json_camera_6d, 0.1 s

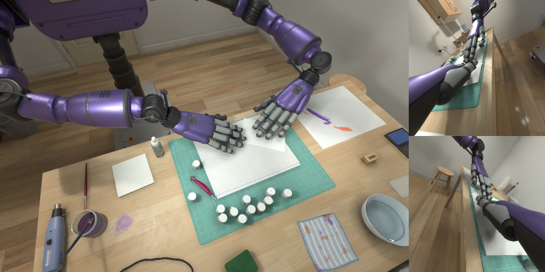R 7 15 932, 17 49 86, 98 -2 -18, 54, tips 97 182 130, 48 255 166, 7 269 177, -31 254 171, -69 210 155. L 368 -94 1002, -15 60 79, 68 -52 52, 51, tips 97 -182 130, 47 -251 170, 8 -269 178, -31 -253 171, -69 -214 149. Camera 1507, 1 -53 -84
{"right": {"position": [0.007, 0.015, 0.932], "rotation": [0.070, -0.873, 0.482, 0.983, -0.021, -0.181], "gripper": 0.054, "thumb": [0.097, 0.182, 0.130], "index": [0.048, 0.255, 0.166], "middle": [0.007, 0.269, 0.177], "ring": [-0.031, 0.254, 0.171], "little": [-0.069, 0.210, 0.155]}, "left": {"position": [0.368, -0.094, 1.002], "rotation": [-0.719, -0.614, 0.326, 0.678, -0.516, 0.524], "gripper": 0.051, "thumb": [0.097, -0.182, 0.130], "index": [0.047, -0.251, 0.170], "middle": [0.008, -0.269, 0.178], "ring": [-0.031, -0.253, 0.171], "little": [-0.069, -0.214, 0.149]}}

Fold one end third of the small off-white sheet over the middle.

{"right": {"position": [0.025, 0.022, 0.930], "rotation": [0.083, -0.870, 0.486, 0.984, -0.005, -0.177], "gripper": 0.052, "thumb": [0.097, 0.182, 0.130], "index": [0.047, 0.255, 0.166], "middle": [0.006, 0.265, 0.182], "ring": [-0.031, 0.254, 0.171], "little": [-0.070, 0.215, 0.149]}, "left": {"position": [0.382, -0.101, 1.007], "rotation": [-0.722, -0.614, 0.319, 0.676, -0.531, 0.510], "gripper": 0.050, "thumb": [0.097, -0.182, 0.130], "index": [0.047, -0.251, 0.170], "middle": [0.007, -0.265, 0.181], "ring": [-0.031, -0.253, 0.171], "little": [-0.069, -0.214, 0.149]}}
